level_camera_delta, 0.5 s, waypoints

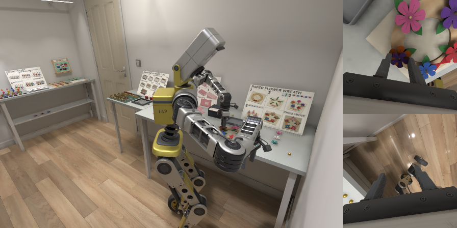R 339 579 702, 0 100 0, -79 0 -61, 66. L 351 621 1176, 0 100 0, -6 0 -100, 38. Base. Camera 672, -2 40 91, 100 4 0

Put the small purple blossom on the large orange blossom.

R500500500 L500509500500500500490 B500500500
